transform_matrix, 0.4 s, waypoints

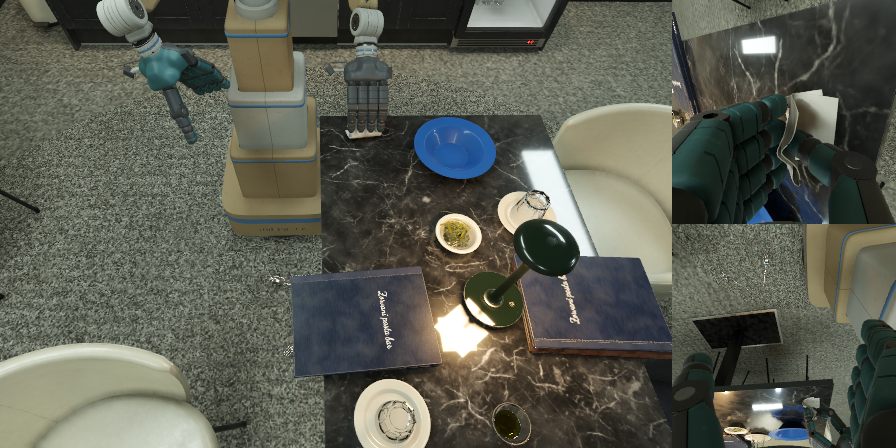R 348 -133 882, 5 37 -93, -99 15 0, 156, tips 0 -96 181, 43 93 184, 14 93 184, -14 93 184, -43 93 184. L 310 313 786, 69 0 -72, -72 0 -69, 0, tips 0 14 181, 43 -7 184, 14 -7 184, -14 -7 184, -43 -7 184. Camera 1158 179 1630, -51 4 -86, 3 100 2
right matrix: -0.137 -0.989 0.054 0.348 -0.918 0.147 0.369 -0.133 -0.373 0.001 -0.928 0.882; gripper: 0.156; thumb: 0.000 -0.096 0.181; index: 0.043 0.093 0.184; middle: 0.014 0.093 0.184; ring: -0.014 0.093 0.184; little: -0.043 0.093 0.184
left matrix: -0.002 -0.721 0.693 0.310 -1.000 0.004 0.002 0.313 -0.004 -0.693 -0.721 0.786; gripper: 0.000; thumb: 0.000 0.014 0.181; index: 0.043 -0.007 0.184; middle: 0.014 -0.007 0.184; ring: -0.014 -0.007 0.184; little: -0.043 -0.007 0.184

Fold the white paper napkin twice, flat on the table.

right matrix: -0.137 -0.989 0.054 0.348 -0.918 0.147 0.368 -0.133 -0.372 0.001 -0.928 0.881
left matrix: -0.002 -0.783 0.622 0.309 -1.000 0.001 -0.001 0.313 0.000 -0.622 -0.783 0.773; thumb: 0.000 0.001 0.175; index: 0.043 -0.002 0.182; middle: 0.014 -0.001 0.181; ring: -0.014 -0.002 0.182; little: -0.043 -0.002 0.182
